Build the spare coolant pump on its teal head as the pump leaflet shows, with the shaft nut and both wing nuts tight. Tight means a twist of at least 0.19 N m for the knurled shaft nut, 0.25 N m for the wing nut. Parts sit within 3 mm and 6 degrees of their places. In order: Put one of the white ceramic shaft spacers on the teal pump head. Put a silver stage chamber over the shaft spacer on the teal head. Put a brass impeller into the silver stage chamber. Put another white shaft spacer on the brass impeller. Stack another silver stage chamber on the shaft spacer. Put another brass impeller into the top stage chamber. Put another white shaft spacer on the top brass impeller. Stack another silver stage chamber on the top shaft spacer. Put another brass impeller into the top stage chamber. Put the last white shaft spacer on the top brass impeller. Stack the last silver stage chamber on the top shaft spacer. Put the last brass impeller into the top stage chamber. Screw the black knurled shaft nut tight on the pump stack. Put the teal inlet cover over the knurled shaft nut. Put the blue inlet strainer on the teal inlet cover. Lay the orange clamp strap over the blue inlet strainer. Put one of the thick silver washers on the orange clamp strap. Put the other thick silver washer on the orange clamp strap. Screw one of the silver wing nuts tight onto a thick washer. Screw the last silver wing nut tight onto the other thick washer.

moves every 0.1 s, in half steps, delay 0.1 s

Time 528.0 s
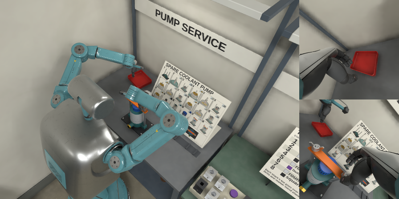C550 R499757457500600500563500577050t513512624i524577625m507577625e529693382 L480772540500600500493500400038t515480624i523426625m506427625e405711514

R513500524t505504500
R519500518t504506500
R524500512t502507500
R527500504t501508500
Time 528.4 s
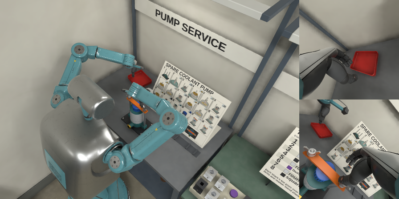C550 R502757462500600500563500578050t518511624i524577625m507577625e529694384 L480772540500600500493500400038t515480624i523426625m506427625e405711514

R528500497500498500500t499508500
R527500490t498508500
R522500483t496507499
R515502476t495505499
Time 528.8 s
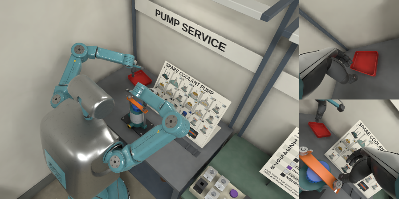C550 R507757461500600500562500579044t520518625i524577625m507577625e532696381 L479773540500600500493500400038t515480624i523426625m506427625e405711515

R509502473t494502499
R501502470499498499500t493499500
R494502472t494496500
R484502476500498500500t495494501
